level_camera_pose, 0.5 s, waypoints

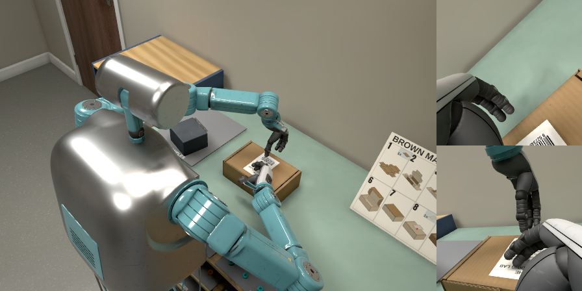R 101 1049 1013, -54 55 64, 69 -15 71, 62, tips 15 9 124, 21 85 125, 4 85 125. L 197 1031 1109, -22 95 -22, -67 -31 -68, 62, tips 15 -9 125, 21 -85 125, 4 -85 125. Base. Camera 1146, 0 67 74, 100 0 0
R525762503446555564569485571062t500500500i500500500m500500500 L549758527478595478433469432062t500500500i500500500m500500500 B500500500

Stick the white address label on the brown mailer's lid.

R525764503446555563569487571062i501500500m499499501 L545753534494598484430484431062
